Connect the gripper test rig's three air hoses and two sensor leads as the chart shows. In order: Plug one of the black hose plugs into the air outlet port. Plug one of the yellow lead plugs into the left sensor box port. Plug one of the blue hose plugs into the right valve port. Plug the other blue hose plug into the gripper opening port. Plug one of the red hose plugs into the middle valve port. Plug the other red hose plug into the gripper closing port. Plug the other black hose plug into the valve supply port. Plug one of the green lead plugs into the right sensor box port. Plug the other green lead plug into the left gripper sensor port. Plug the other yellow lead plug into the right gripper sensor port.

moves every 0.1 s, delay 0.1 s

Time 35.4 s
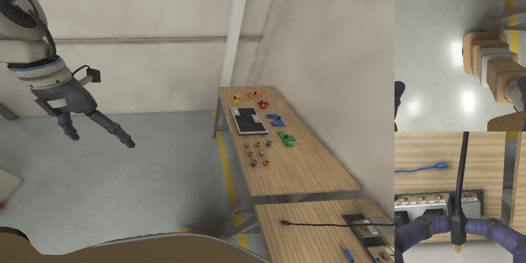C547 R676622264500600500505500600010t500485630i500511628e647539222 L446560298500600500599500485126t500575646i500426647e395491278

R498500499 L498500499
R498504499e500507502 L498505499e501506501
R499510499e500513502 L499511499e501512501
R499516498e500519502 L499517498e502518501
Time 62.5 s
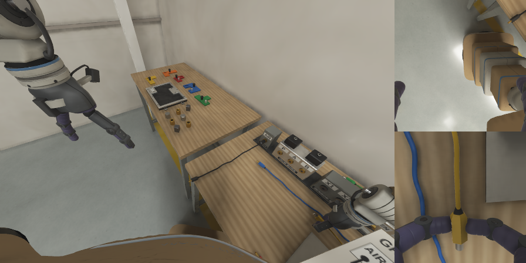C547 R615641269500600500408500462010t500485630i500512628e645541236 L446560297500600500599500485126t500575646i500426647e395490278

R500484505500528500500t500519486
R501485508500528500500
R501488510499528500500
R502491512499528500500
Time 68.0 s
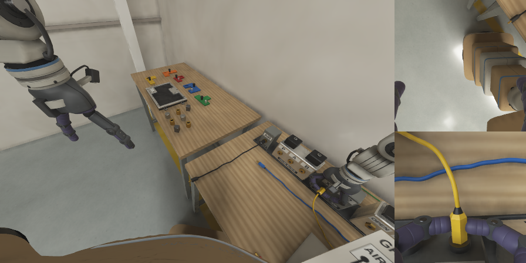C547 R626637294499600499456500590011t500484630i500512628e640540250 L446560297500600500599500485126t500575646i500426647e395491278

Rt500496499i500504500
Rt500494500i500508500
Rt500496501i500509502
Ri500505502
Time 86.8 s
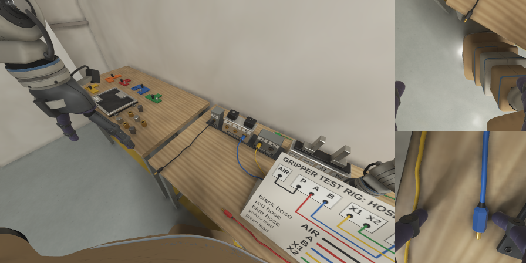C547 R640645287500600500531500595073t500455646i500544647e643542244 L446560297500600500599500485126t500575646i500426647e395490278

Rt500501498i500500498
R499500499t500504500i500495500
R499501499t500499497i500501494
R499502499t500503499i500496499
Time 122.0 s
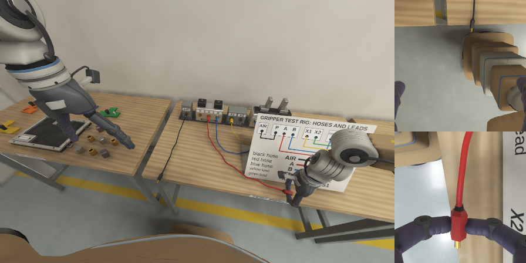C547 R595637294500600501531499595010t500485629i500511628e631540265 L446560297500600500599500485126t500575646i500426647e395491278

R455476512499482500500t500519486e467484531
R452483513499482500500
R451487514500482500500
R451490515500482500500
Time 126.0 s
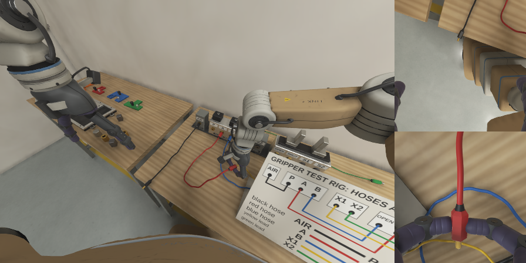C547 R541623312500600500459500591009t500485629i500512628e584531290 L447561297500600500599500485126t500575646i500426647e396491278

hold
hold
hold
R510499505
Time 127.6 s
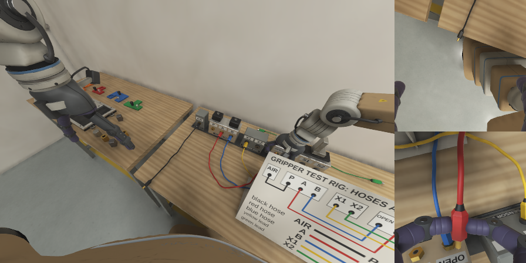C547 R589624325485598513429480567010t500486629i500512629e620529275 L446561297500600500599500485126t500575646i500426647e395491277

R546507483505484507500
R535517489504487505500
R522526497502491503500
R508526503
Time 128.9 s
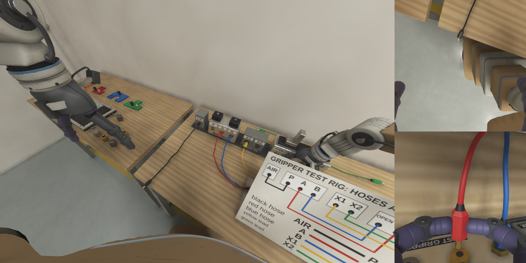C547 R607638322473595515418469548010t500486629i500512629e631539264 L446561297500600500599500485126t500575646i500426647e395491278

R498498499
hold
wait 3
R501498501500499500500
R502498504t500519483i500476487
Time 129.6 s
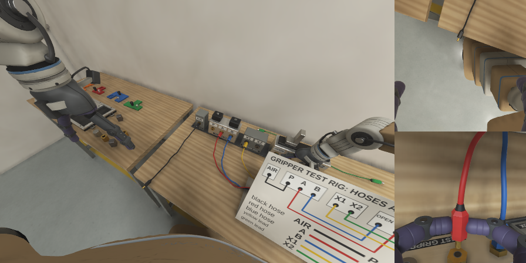C547 R606637322473595515418469548010t500486629i500512629e631539265 L446561297500600500599500485126t500575646i500426647e395491278

R503499504
R502499502
R501498502
R501498502
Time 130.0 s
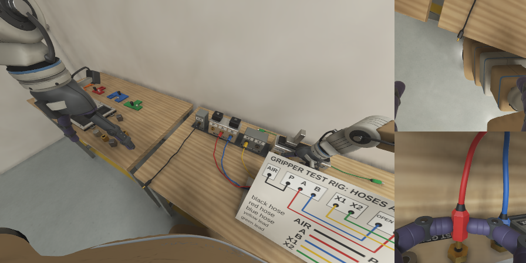C547 R607637323472595514418469547010t500486628i500512629e630539266 L446561297500600500599500485126t500575646i500426647e395491278

R502499503
R502499503t500518485i500474484
R502498503t500517487i500474483
R502498505
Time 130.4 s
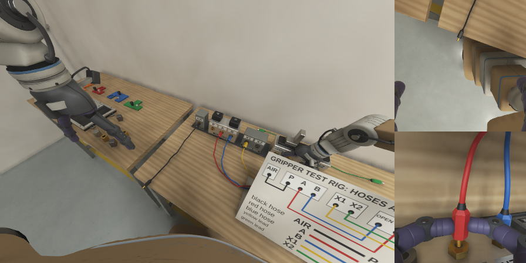C547 R608638325472595514417469547009t500487626i500513631e629540267 L446561297500600500599500485126t500575646i500426647e395491278

R503498507
R504497508t500516488i500473482
R504497508
R505498509
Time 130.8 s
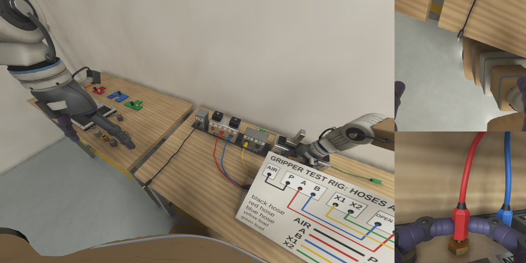C547 R609638327472595514417469547009t500487626i500513631e628540269 L446561297500600500599500485126t500575646i500426647e396491278

R505498509t500515491i500472477
R505497510
hold
hold
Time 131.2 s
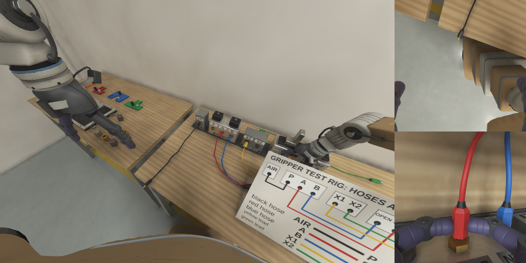C547 R610638328473595514417469547009t500487627i500512630e627541271 L447561298500600500599500485126t500575646i500426647e396491279

R502497503
R500497500
R499498498
R498498497i500474480
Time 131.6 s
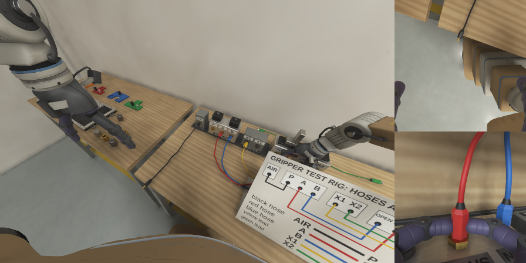C547 R610638328473595514417469547009t500486627i500512629e627541270 L447561298500600500599500485126t500575646i500426647e396491279

hold
hold
hold
hold
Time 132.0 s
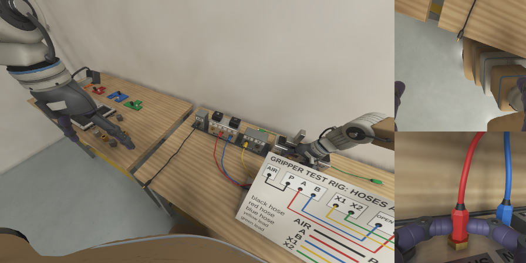C547 R609638327473595514417469547009t500486627i500512629e627540268 L446561297500600500599500485126t500575646i500426647e395491277

hold
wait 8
Rt500513493i500479486 Lt500495500i500506500
Rt500504498i500492496 Lt500488500i500512500
Rt500499500i500501500 Lt500488500i500511500
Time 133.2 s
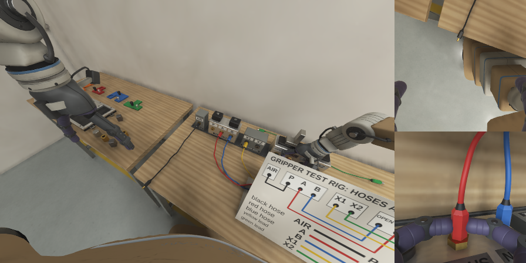C547 R609637327472595514417469547009t500486627i500512629e627540268 L446561297500600500599500485124t500571646i500430647e395491277

Rt500497500i500502500 Lt500490500i500511500
Rt500496500i500504500 Lt500493500i500511500
Rt500493501i500508500 Lt500495500i500511500
Lt500495500i500511500
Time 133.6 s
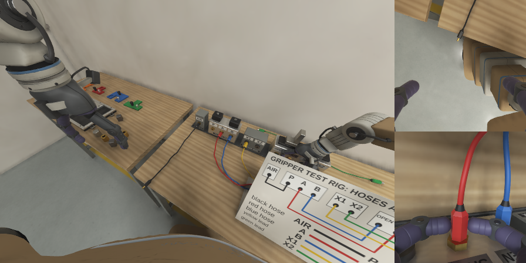C547 R609637327472595514417469547017t500482628i500515630e627540268 L446561297500600500599500485096t500558646i500445647e395491277

Rt500498502 Lt500494499i500511497
Ri500501500 Lt500493500i500511493
Lt500492500i500512487
Lt500492498i500512487
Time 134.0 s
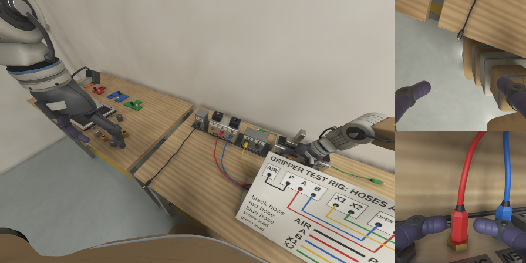C547 R609637327472595514417469547027t500478630i500521630e627540268 L446561297500600500599500485073t500550646i500460642e395491278

Lt500492494i500511491
Lt500492491i500510496
Lt500490488i500508498
Lt500489490
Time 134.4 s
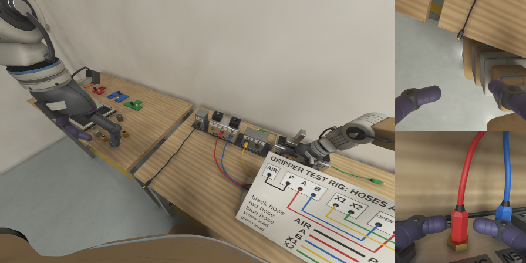C547 R609637327472595514417469547026t500478630i500521630e627540268 L446561297500600500599500485048t500538639i500474631e395491278

Lt500491494i500503500
Lt500494497i500501500
Lt500495499
Lt500495499
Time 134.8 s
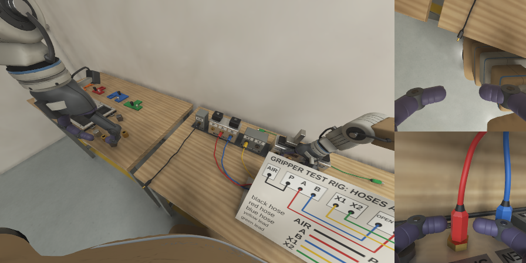C547 R609637327472595514417469547026t500478630i500521630e627540268 L446561297500600500599500485033t500527630i500477630e395491278

hold
R500496498 Lt500498500
R501487496
R502476493
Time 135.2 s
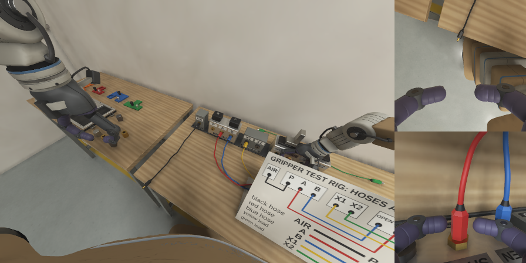C547 R609637327473595514417469547026t500478630i500521630e628540268 L446561297500600500599500485029t500523630i500477630e395491278

R502463491499498498500
R502454490497497496500t500499500i500502501
R499448490497496495500
R495446490496496494500
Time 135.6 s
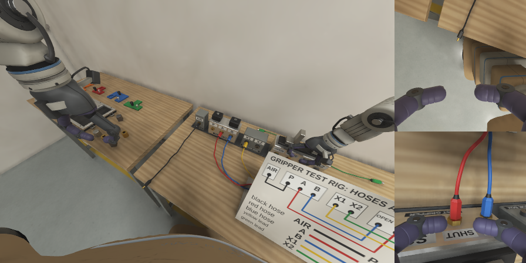C547 R610621323476596512415473546027t500478630i500522631e631531264 L446561297500600500599500485029t500523630i500477630e395491278

R491445491496496493500t500499500e489463502
R488446493496496493500
R488446493496495494500
R487446493496495494500
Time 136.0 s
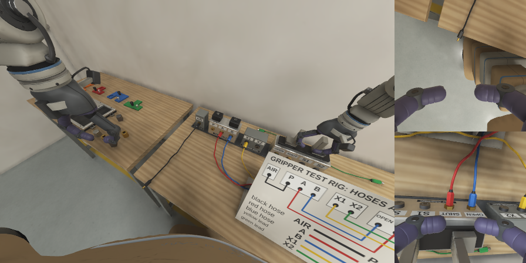C547 R607599320484599507411483541029t500477630i500523631e629517262 L446561297500600500599500485029t500523630i500477630e395491278

R487446493496496493500
R487448493497496493500e470460503
R487449494497496494500e465456499
R489454494497496494500e465463499
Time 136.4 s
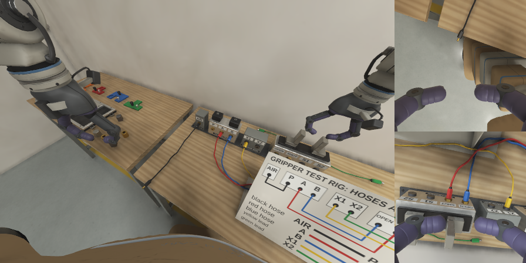C547 R603577317493600503407493536029t500477630i500523631e620502262 L446561297500600500599500485029t500523630i500477630e395491278

R491462495498497495500e469472500
R494472496498498496500e474480498
R497485497
hold
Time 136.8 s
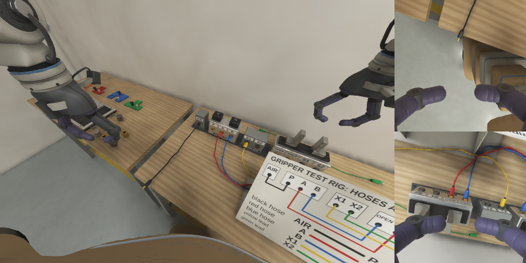C547 R600562316500600500405500532029t500477630i500523631e609489261 L446561297500600500599500485029t500523630i500477630e396491278

R500499498
hold
hold
hold
R500499498 L500498498
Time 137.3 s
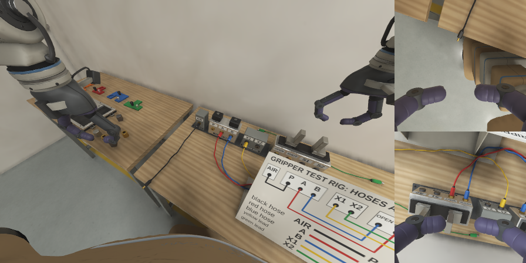C547 R600562316500600500405500532029t500477630i500523631e607488261 L446561297500600500599500485029t500523630i500477630e395491278

R501499498 L500498497
hold
hold
hold
hold
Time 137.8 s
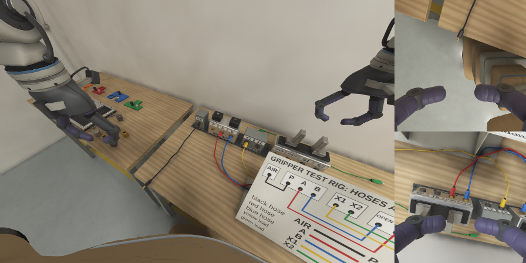C547 R600562316500600500405500532029t500477630i500523631e607488261 L446560297500600500599500485029t500523630i500477630e395491277

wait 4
L501511500500502500500e501501502
L501525502500505500500e501501503
L501538504500507500500e502506509
L501547505500509500500e504515520
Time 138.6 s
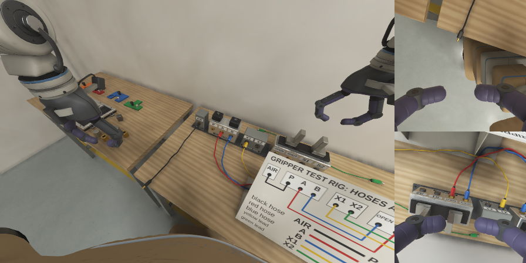C547 R600562316500600500405500532029t500477630i500523631e607488261 L447566297500600500598500482029t500523630i500477630e396491278

L502552505500510499500e505522526
L502553506501510499500
L502555506501511499500
L502553505501511499500
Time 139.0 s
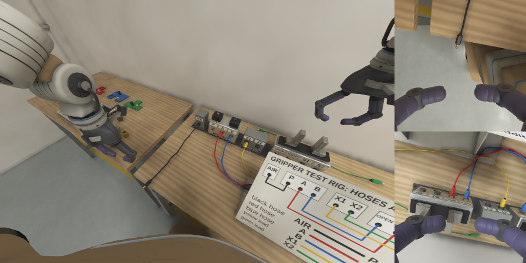C547 R600562316500600500405500532029t500477630i500523631e607488261 L448588300500600499595500469029t500523630i500477630e398499288

L502555505501510500500
L501553506501510500500
L502554505501510499500
L501554504502510499500
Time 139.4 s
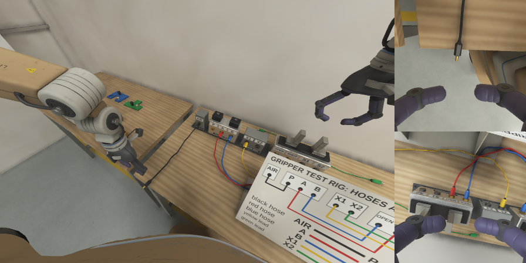C547 R600562316500600500405500532029t500477630i500523631e607488260 L448611303499600499589500455029t500523630i500477630e403514299

L500551503502510499500e503546511
L500548501501509499500e504544508
L500539500501505500500e504533505
L500529499
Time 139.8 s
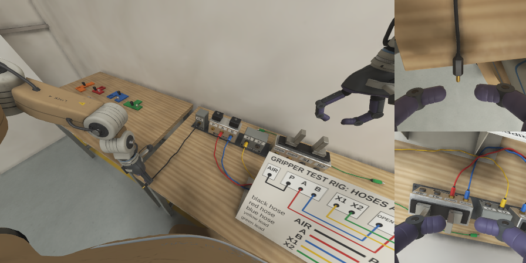C547 R600562316500600500405500532029t500477630i500523631e607488260 L449633305500600499582499443029t500523630i500477630e405532305

L499516498
hold
hold
hold
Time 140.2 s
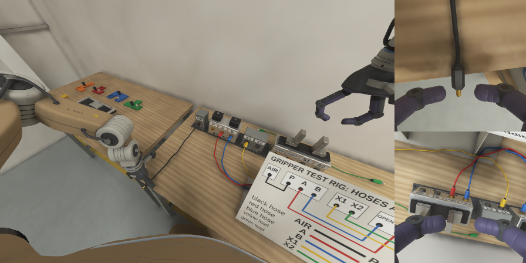C547 R600562316500600500405500532029t500477630i500523631e607487260 L449641305500600500581500441029t500523630i500477630e407538305

L500506501500501500500
L500513503500502500500e502514500
L500516502500502500500e499518499
L500515500e498518498
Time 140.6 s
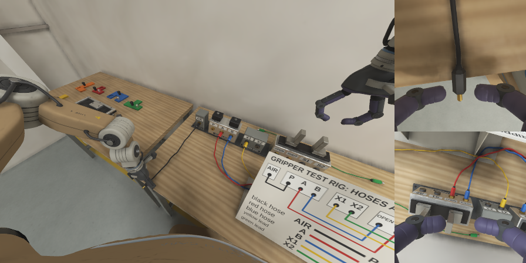C547 R600562316500600500405500532029t500477630i500523631e607488260 L449644306500600500580500440029t500523630i500477630e407541306

L500511500e500512499
L500506499e501505500
L500504498
L500503499
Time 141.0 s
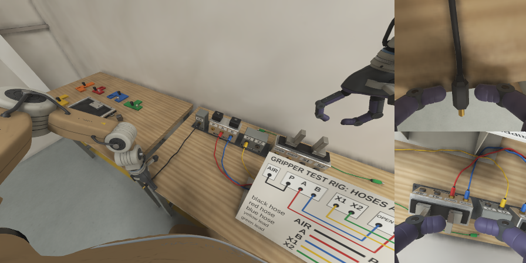C547 R600562316500600500405500532029t500477630i500523631e607488260 L449650306500600500580500440029t500523630i500477630e407546305

hold
Li500500501
Lt500496501i500504501
hold
L500500499500501500500i500504501
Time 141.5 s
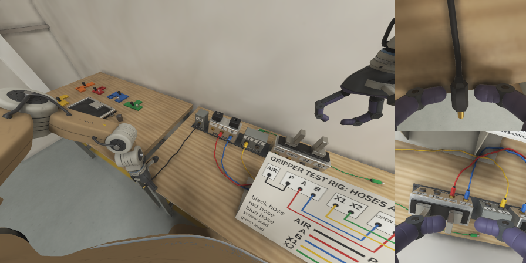C547 R600562316500600500405500532029t500477630i500523631e607488261 L449651306500600500580500440027t500522629i500478630e407547305

Lt500497501i500504501
Li500505500
Lt500497500i500505500
Lt500497500i500505500
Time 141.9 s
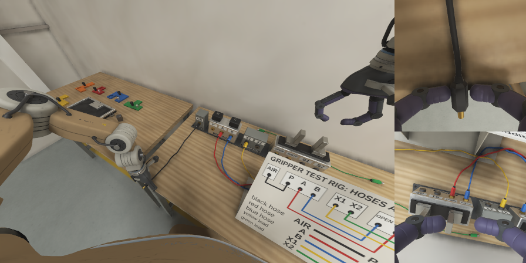C547 R600562316500600500405500532029t500477630i500523631e607488260 L449651306500600500579500439017t500518630i500483630e407547305

Lt500497500i500504500
Lt500498499i500505498
Lt500491494i500516490
Lt500484489i500525481
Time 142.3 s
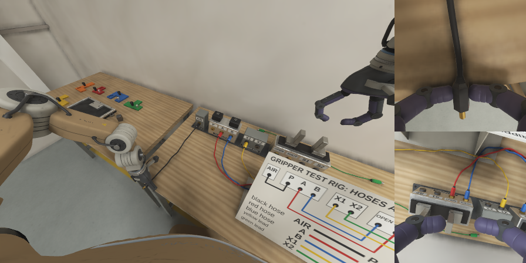C547 R600562316500600500405500532029t500477630i500523631e607488260 L449651306500600500579500439012t500516630i500487630e407547305

Lt500483488i500526480
Lt500481488i500526482
Li500525483
hold
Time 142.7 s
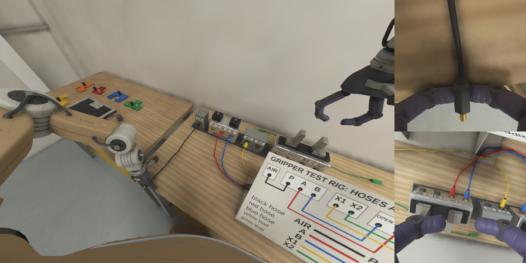C547 R600562316500600500405500532029t500477630i500523631e607488260 L449651306500600500579500439008t500515628i500489627e407547305

Li500526483
hold
L499498500
L501489501
L503480503501498500500
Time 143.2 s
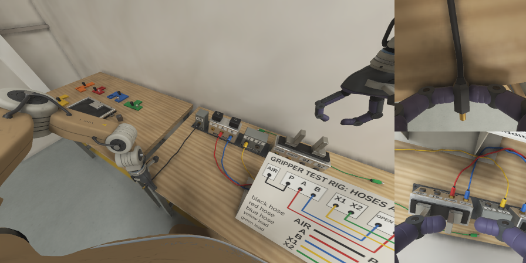C547 R600562316500600500405500532029t500477630i500523631e607488260 L449651306500600500579500439008t500514629i500489628e407547305

L505477504500490500500
L507479504500481500500
L508483504500476500500
L508484504500473500500
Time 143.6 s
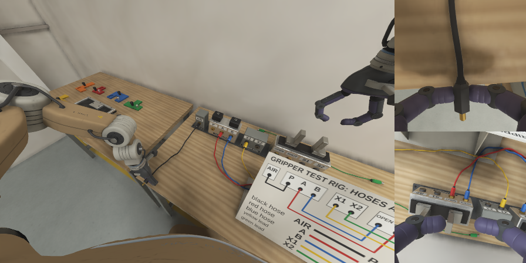C547 R600562316500600500405500532029t500477630i500523631e607488260 L451643308500600500587500451008t500514629i500489628e407542306

L508486504500472500500
L508486504500472500500
L508486504500472500500
L508486504500472500500
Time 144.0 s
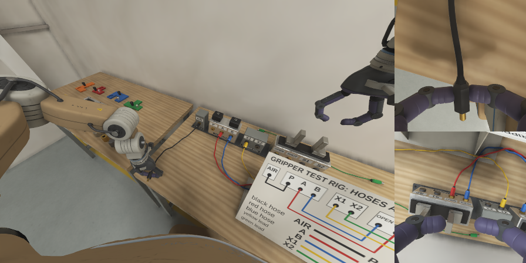C547 R600562316500600500405500532029t500477630i500523631e607488260 L454637310500600500599500490008t500514629i500489628e408539306

L508486504500472501500e508491503
L509486504500472500500
L508486504500473500500
L508486504500474500500
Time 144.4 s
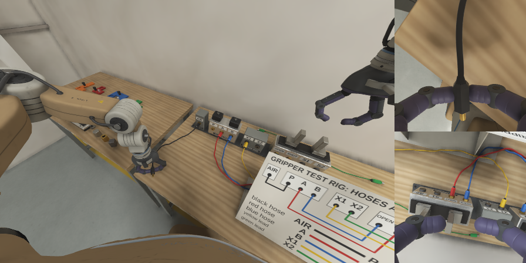C547 R600562316500600500405500532029t500477630i500523631e607488260 L458631312500600500595500530008t500514629i500489628e411536307

L505491502500484500500
L501496500500494500500
hold
L500499499
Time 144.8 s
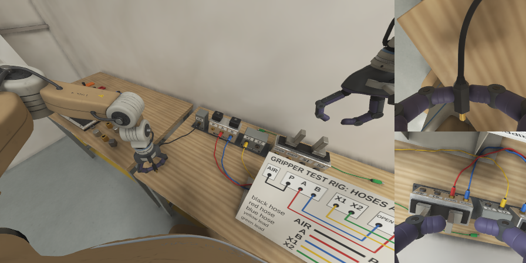C547 R600562316500600500405500532029t500477630i500523631e607488260 L460627314500600500585500553008t500514629i500489628e412535308

hold
B500500497
B500501489
B501503476
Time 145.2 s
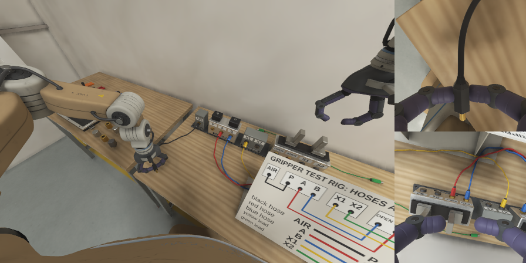C547 R600562316500600500405500532029t500477630i500523631e607488260 L460628314500600500585500553008t500514629i500489628e412535307

B502505463
B502507451
B502508440
B503508433
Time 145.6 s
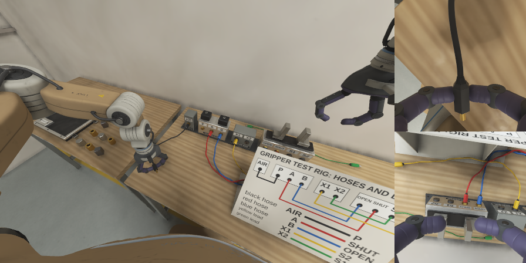C547 R600562316500600500405500532029t500477630i500523631e607488262 L460628314500600500585500553008t500514629i500489628e411535306

B504509426
B504510424
B503510422
B503509425
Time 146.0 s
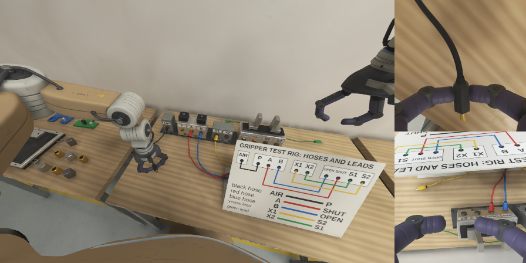C547 R600562316500600500405500532029t500477630i500523631e606488263 L460628314500600500585500553008t500514629i500489628e410535305

Lt500481486i500526483 B503508431
B503508440
B502507450
B502505461
